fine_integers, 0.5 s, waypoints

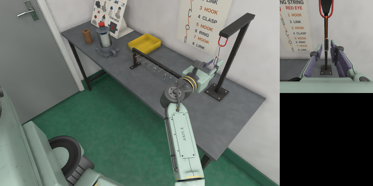R 848 -43 308, 100 5 0, 5 -100 0, 26. Base. Camera 316 -281 738, 38 54 -75, 78 -62 -5
84839,-4331,30814,-21927,-495,-21990,2622,0,0,0

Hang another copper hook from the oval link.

80217,-4045,30926,-21949,-496,-21968,2626,13,10,0
